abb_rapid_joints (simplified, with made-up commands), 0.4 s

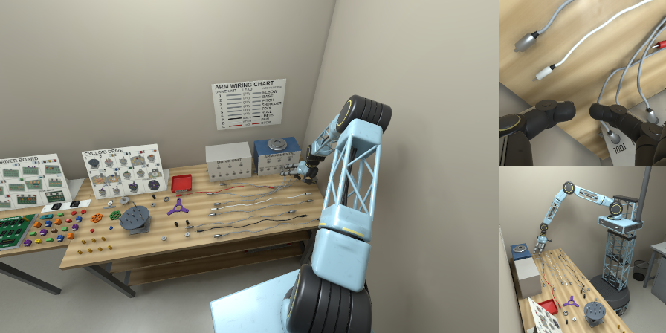R joints 41 66 12 86 -14 20 -68, 732 -400 81, 20 -1 -98, 70 70 14, 17, tips 0 -22 158, 30 125 157, 0 19 160, -30 124 157. Torso joints 721. Base. Camera 17 178 1074, 67 -22 -71, -31 -95 0
MoveAbsJ [41.1,65.7,12.3,86.0,-14.1,19.6,-68.3], v10, fine, tool0;
g_MoveTo 17.2;
Set_thumb [0.0,-21.6,157.9];
Set_index [30.3,124.8,156.9];
Set_middle [0.0,18.9,159.9];
Set_ring [-30.3,124.4,157.2];
Set_torso [720.7];
Set_base [0.0,0.0,0.0];

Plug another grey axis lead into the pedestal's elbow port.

MoveAbsJ [35.1,64.4,5.0,87.3,-7.1,19.3,-53.2], v80, fine, tool0;
g_MoveTo 17.3;
Set_thumb [0.0,-21.5,158.0];
Set_index [30.3,124.7,157.0];
Set_middle [0.0,18.6,159.8];
Set_ring [-30.3,124.4,157.3];
